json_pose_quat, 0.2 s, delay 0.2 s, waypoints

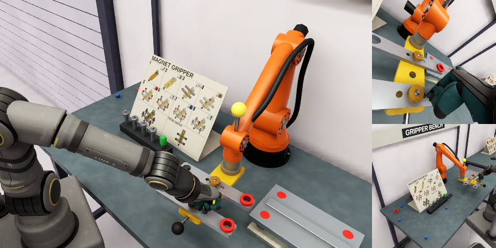R 414 -228 162, 1 0 -100, 96 -26 1, 0, tips 18 37 67, 15 39 104, 5 37 62. Base. Camera 123 -597 782, 42 68 -60, 86 -52 1
{"arm": {"position": [0.414, -0.228, 0.162], "rotation": [0.004, 0.795, 0.607, 0.003], "gripper": 0.000, "thumb": [0.018, 0.037, 0.067], "index": [0.015, 0.039, 0.104], "middle": [0.005, 0.037, 0.062]}, "base": [0.000, 0.000, 0.000]}

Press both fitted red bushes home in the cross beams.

{"arm": {"position": [0.410, -0.226, 0.158], "rotation": [0.000, 0.793, 0.610, -0.002], "index": [0.015, 0.040, 0.105], "middle": [0.005, 0.037, 0.063]}}
